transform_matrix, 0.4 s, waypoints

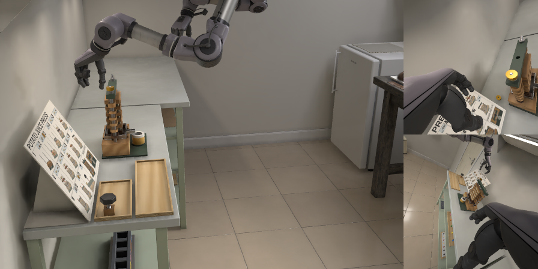R 347 -302 329, 0 0 -100, 38 93 0, 96, tips 15 -10 124, 26 103 125, 5 104 125, -11 40 66, -27 37 59. L 539 399 329, 0 -1 -100, -94 35 -1, 54, tips 15 -12 124, 24 -81 125, 5 -81 125, -11 -40 66, -27 -38 59. Base. Camera -58 1869 757, 14 -92 -37, -99 -14 -2
right matrix: -0.925 0.379 0.005 0.347 0.379 0.925 0.000 -0.302 -0.004 0.002 -1.000 0.329; gripper: 0.096; thumb: 0.015 -0.010 0.124; index: 0.026 0.103 0.125; middle: 0.005 0.104 0.125; ring: -0.011 0.040 0.066; little: -0.027 0.037 0.059
left matrix: -0.346 -0.938 0.003 0.539 -0.938 0.346 -0.007 0.399 0.006 -0.006 -1.000 0.329; gripper: 0.054; thumb: 0.015 -0.012 0.124; index: 0.024 -0.081 0.125; middle: 0.005 -0.081 0.125; ring: -0.011 -0.040 0.066; little: -0.027 -0.038 0.059
base: 0.000 0.000 0.000

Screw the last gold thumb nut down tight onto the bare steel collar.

right matrix: -0.925 0.379 0.004 0.347 0.379 0.925 0.001 -0.301 -0.004 0.002 -1.000 0.328; little: -0.027 0.038 0.059
left matrix: -0.346 -0.938 0.002 0.539 -0.938 0.346 -0.006 0.399 0.005 -0.004 -1.000 0.329; middle: 0.005 -0.080 0.125; ring: -0.012 -0.041 0.065
base: 0.063 0.084 0.151
